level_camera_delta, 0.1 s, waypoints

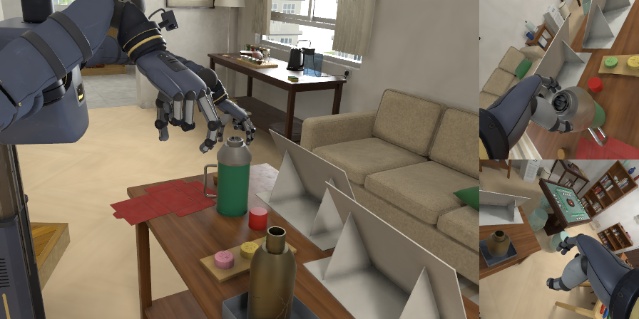R -76 227 637, 0 100 0, 90 0 -44, 65, tips 15 7 124, 24 86 126, 6 86 126, -10 40 66, -22 39 60. L 5 482 1352, 0 100 0, -99 0 14, 78, tips 15 0 124, 23 -93 126, 6 -93 125, -10 -40 66, -21 -39 59. Camera 749, 2 38 93, 100 -5 0

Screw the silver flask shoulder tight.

R500500500500500500499t500500500i500500500m500499500r500501499l500500499 L502501499500428499501t500500500m500500500r500500500l500500500
